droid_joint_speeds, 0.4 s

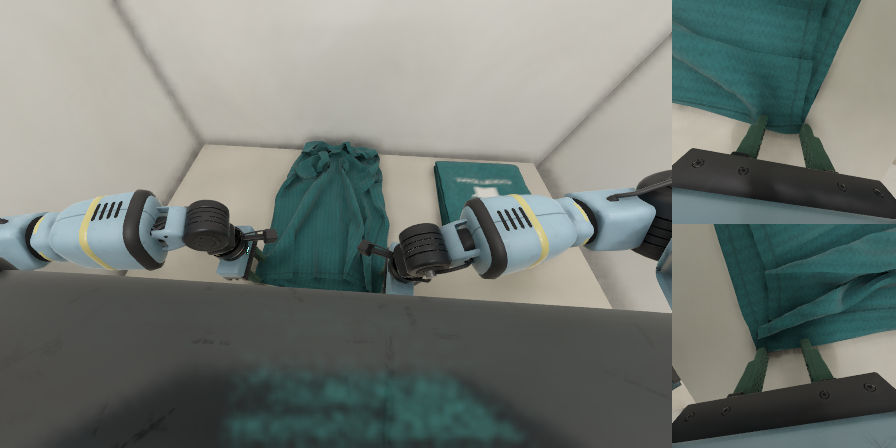R joints 99 34 -115 126 -118 64 15, 316 -101 829, 2 14 -99, 99 -12 0, 46. L joints 81 58 -94 127 64 -70 -17, 336 216 828, 1 -14 -99, -100 -2 0, 46. Torso joints 468. Base. Camera 142 5 1372, 53 4 -85, 7 -100 0

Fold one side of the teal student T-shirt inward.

[-0.03, -0.01, -0.01, -0.04, -0.01, -0.02, -0.02, 0.58, -0.02, -0.01, -0.01, -0.04, 0.00, 0.02, -0.02, 0.58, 0.000, 0.000, 0.000, 0.000]
